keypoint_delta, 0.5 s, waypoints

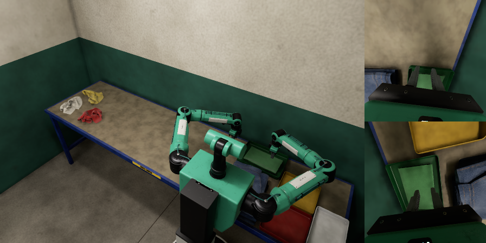R 641 1297 1230, 7 99 12, -56 14 -81, 30. L 394 1299 1400, 7 99 11, 57 -14 81, 30. Base. Camera 1470, 0 63 78, 100 0 0

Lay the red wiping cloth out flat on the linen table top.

R499500500497501497502500504 L499500500500499500500499500 B491595501
